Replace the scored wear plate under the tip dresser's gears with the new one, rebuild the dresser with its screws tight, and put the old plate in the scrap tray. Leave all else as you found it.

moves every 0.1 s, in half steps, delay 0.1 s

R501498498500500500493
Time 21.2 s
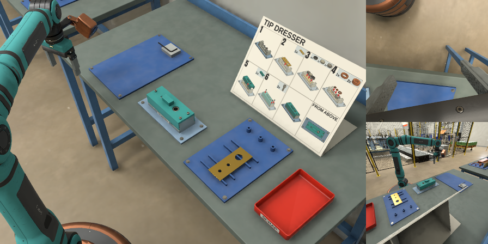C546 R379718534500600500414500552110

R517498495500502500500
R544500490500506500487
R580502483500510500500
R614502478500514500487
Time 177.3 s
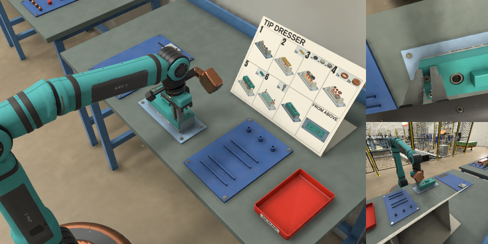C546 R481738484500600500438501578013

R529498519
R522498527
R500498519
R476498507
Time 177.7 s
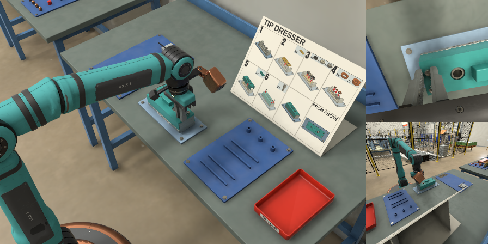C546 R484738485500600500437500578013

R467498486
R469496472
R488496475
R510498482
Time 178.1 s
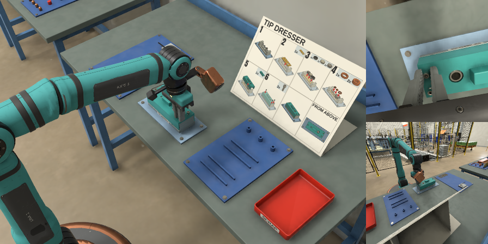C546 R482738484500600500438500578013

R528498504
R533498522
R519498526
R497498520
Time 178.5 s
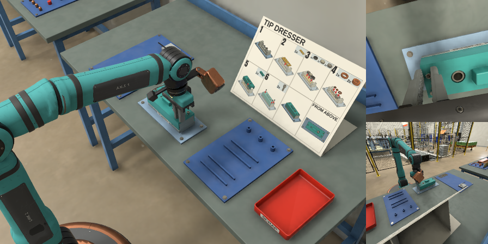C546 R483738484499600500437500578014

R474498502
R465498486
R473498474
R488496473
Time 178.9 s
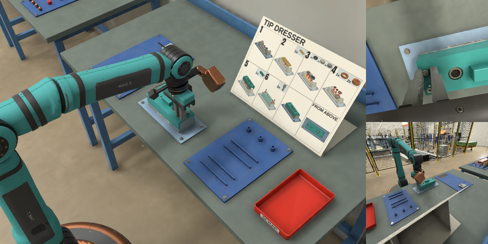C546 R483738485500600499438501578014

R513498488
R530498504
R529498521
R518498527
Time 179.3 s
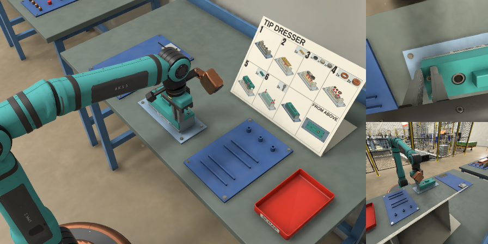C546 R482738484500600500437500578014

R494498517
R474498502
R466498482
R471496473500500500503
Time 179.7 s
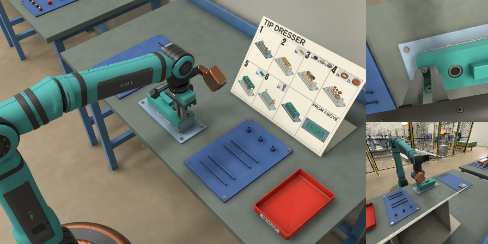C546 R484738486500600500438500578014

R489496483
R509498499
R516498508
hold
